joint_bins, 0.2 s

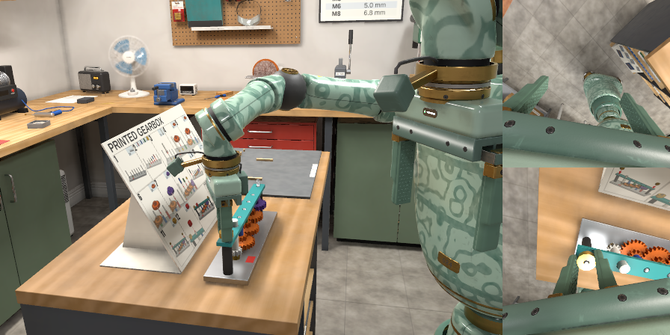R joints 110 17 -103 66 135 -102 85, 598 -114 105, 0 0 -100, -11 -99 0, 25. L joints 136 50 -102 90 164 -135 91, 487 305 295, 0 0 -100, 0 -100 0, 110. Torso joints 287. Base. Camera 812 644 490, -32 -90 -31, -94 34 -3

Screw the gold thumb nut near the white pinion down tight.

137 126 112 130 136 139 180 1 129 128 128 127 129 127 128 255 127 128 128 128
